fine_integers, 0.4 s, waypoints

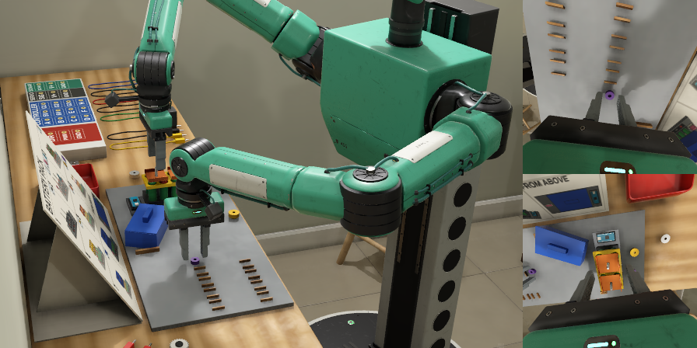R 535 -252 980, 0 0 -100, -26 -97 0, 60. L 592 -3 886, 0 0 -100, 95 -31 0, 28. Camera 1294 1138 1767, -53 -71 -46, -81 59 3
53547,-25168,97952,-31139,4153,-16,5977,59194,-308,88625,-25404,-18475,15,2813

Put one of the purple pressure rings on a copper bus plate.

51001,-26921,97927,-31415,-1838,31,5007,59224,-336,88604,-25399,-18474,11,2813
